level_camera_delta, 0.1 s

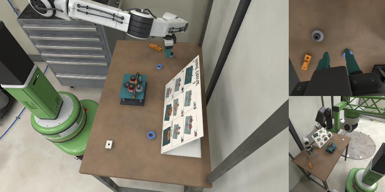R 96 846 895, -1 100 0, 7 0 -100, 42. Base. Camera 935, -5 83 56, 100 6 0

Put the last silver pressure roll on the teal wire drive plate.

R524514538500494499500 B500500500
